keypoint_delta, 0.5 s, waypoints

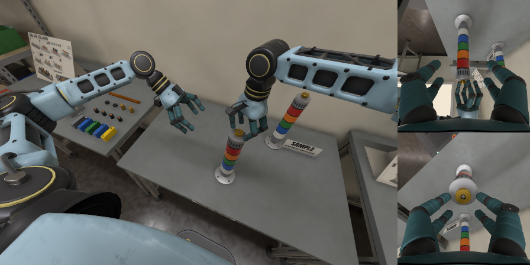R 146 370 314, 1 100 -1, -54 1 84, 44, tips 19 -30 131, 19 30 131, -19 29 131, -19 -30 131. L -20 375 365, 65 72 -26, 37 0 93, 80, tips 19 48 131, 19 -48 131, -19 -48 131, -19 48 131. Base. Camera 711, 0 78 63, 100 0 0

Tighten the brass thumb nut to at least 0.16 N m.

R481501507533500568467500438t500500500i500500500m500499500r500500500 L500500500502500504498500496i500500500m500500500r500500500 B500500500
